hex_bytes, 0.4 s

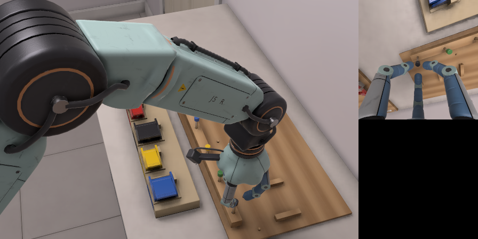R 116 694 452, 0 100 0, 55 0 84, 24, tips 0 -20 147, 17 10 146, -17 10 147. Base. Camera 794, 0 73 69, 100 0 0

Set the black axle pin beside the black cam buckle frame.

7FC8018DC800800800D52800800800800800800800800800800800800
